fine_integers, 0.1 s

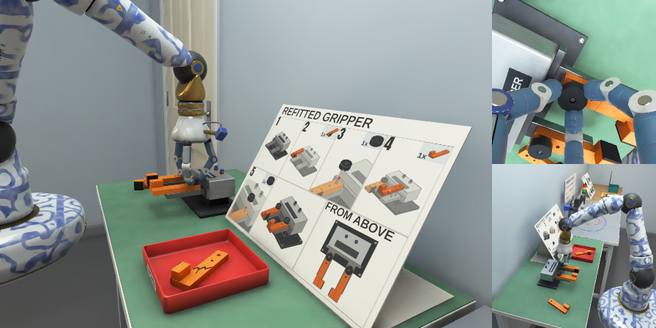R 464 -107 940, 0 0 -100, -100 7 0, 21, tips 0 -21 146, 16 9 146, -15 8 145. Base. Camera 211 -821 1165, 47 85 -24, 88 -48 2
46404,-10713,94012,21395,-23001,0,2145,0,-2097,14621,1622,898,14588,-1450,821,14540,0,0,0

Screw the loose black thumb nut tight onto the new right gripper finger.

46391,-10723,94025,16048,-27005,0,645,0,-589,13982,-125,-96,13593,194,-127,13596,-7,0,-1
